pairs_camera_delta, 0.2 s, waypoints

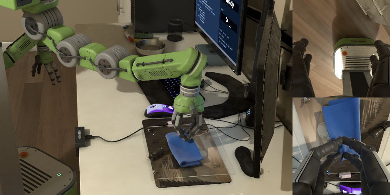R 132 118 1397, -2 88 47, -99 5 -13, 0, tips 18 -1 147, 18 6 148, -18 11 147, -18 -6 148. L -513 -104 2187, -2 87 50, 81 31 -50, 126, tips 18 74 147, 18 -74 147, -18 -74 147, -18 74 147. Camera 1605, 2 -87 -50

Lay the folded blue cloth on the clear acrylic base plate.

R: position x=-6 y=+0 z=-2 rotation rx=+0.0 ry=+0.0 rz=+0.1 thumb thumb_x=+0 thumb_y=+9 thumb_z=-5 index index_x=+0 index_y=-15 index_z=-7 middle middle_x=+0 middle_y=-13 middle_z=-5 ring ring_x=+0 ring_y=+14 ring_z=-7 | L: position x=+0 y=+0 z=+0 rotation rx=+0.0 ry=+0.0 rz=-0.1
